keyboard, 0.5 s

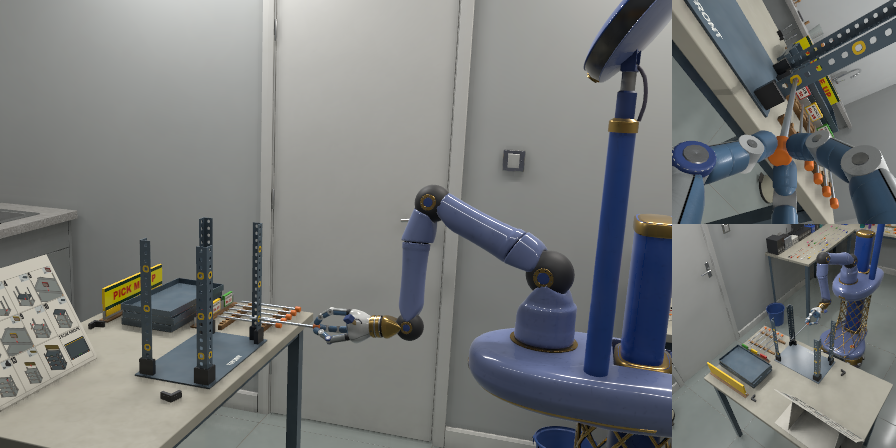R -23 658 1839, -94 14 32, 21 -49 84, 10, tips 0 -14 146, 9 6 146, -12 8 146. Base. Camera 738, 1 20 98, 100 -3 0

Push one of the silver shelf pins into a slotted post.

> a70 w24 z18 thumb 0 8 -7 index -8 -5 -10 middle 8 -3 -13
